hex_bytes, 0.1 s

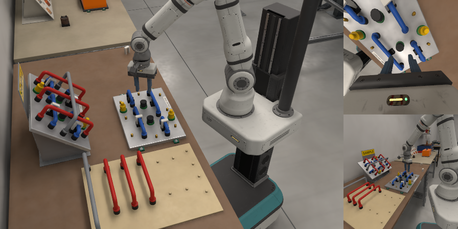R -121 885 1221, 0 100 0, -98 0 21, 41. Base. Camera 978, 0 64 77, 100 0 0

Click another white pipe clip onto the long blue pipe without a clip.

72283380C8007FF8DAA08800800800
